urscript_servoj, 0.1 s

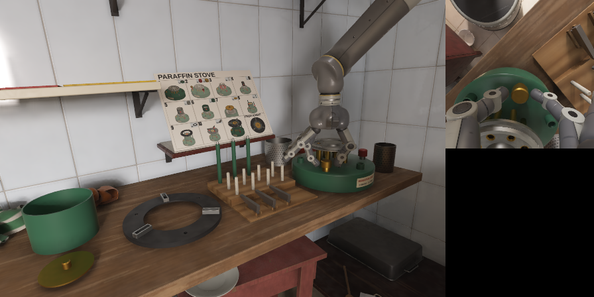R joints 20 42 36 101 -47 55 -49, 614 69 101, 1 0 -100, 40 92 0, 39, tips 0 -32 176, 30 125 157, 0 30 178, -30 124 157. Torso joints 805. Base. Camera -77 487 355, 96 -12 -25, -14 -99 -6
servoj([0.3465, 0.7287, 0.6254, 1.7631, -0.8218, 0.9682, -0.8638])
rq_move(190)
set_thumb([0.000, -0.032, 0.176])
set_index([0.030, 0.125, 0.157])
set_middle([0.000, 0.030, 0.178])
set_ring([-0.030, 0.124, 0.157])
set_torso([0.805])
set_base([0.000, 0.000, 0.0000])

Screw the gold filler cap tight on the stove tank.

servoj([0.3471, 0.7272, 0.6246, 1.7652, -0.8196, 0.9668, -0.8582])
set_ring([-0.030, 0.124, 0.158])
set_base([0.000, 0.000, -0.0005])
